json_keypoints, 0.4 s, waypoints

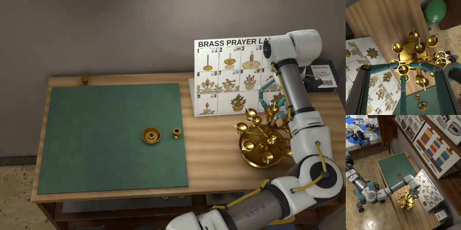R 533 -630 202, 0 0 -100, -58 82 0, 41, tips 0 -27 199, 23 14 199, -23 13 199. Base. Camera -124 -221 1183, 55 -6 -83, -7 -100 3
{"arm": {"points": [533.0, -630.2, 321.6, 550.4, -654.5, 201.5, 515.4, -604.8, 201.7], "thumb": [0.0, -27.0, 199.2], "index": [23.0, 13.6, 199.3], "middle": [-22.9, 13.4, 199.3]}, "base": [0.0, 0.0, 0.000]}

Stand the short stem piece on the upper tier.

{"arm": {"points": [533.9, -629.2, 341.1, 551.9, -654.5, 221.0, 515.6, -602.8, 221.3], "thumb": [0.0, -27.6, 199.1], "index": [24.6, 13.9, 199.3], "middle": [-24.4, 14.1, 199.3]}, "base": [0.0, -0.2, 0.000]}
